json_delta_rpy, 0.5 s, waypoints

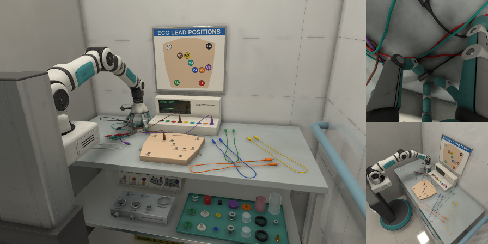R 767 0 8, 0 0 -100, 86 -52 0, 30, tips 0 -23 132, 112 -36 130, 14 19 133, -14 19 133, -113 -37 129. Base. Camera -583 -601 570, 91 22 -35, 23 -97 -3

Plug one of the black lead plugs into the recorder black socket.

{"arm": {"position": {"x": -0.3, "y": 0.1, "z": -12.1}, "rotation": {"roll": 0.1, "pitch": -0.3, "yaw": 0.5}, "grip": 0.14, "thumb": {"thumb_x": 0.0, "thumb_y": 3.9, "thumb_z": -1.1}, "index": {"index_x": 1.0, "index_y": 0.0, "index_z": -1.0}, "middle": {"middle_x": -2.8, "middle_y": -4.1, "middle_z": -1.3}, "ring": {"ring_x": 2.7, "ring_y": -4.0, "ring_z": -1.2}, "little": {"little_x": 1.6, "little_y": 0.2, "little_z": 1.5}}, "base": {"forward": 0.0, "left": -0.3, "turn_left": 0.0}}
